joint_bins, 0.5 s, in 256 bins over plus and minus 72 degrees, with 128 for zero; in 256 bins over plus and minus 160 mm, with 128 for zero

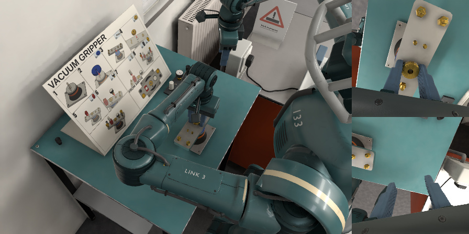R joints 108 45 -96 111 -76 92 -149, 416 -170 203, 0 0 -100, 57 -82 0, 50. L joints 91 21 -96 109 89 -85 11, 378 25 94, 0 1 -100, 98 22 0, 27. Torso joints 372. Base. Camera 121 498 892, 33 -46 -82, -81 -59 1

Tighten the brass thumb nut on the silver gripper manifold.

126 128 130 128 127 129 128 115 127 129 128 129 127 129 57 51 129 128 128 128
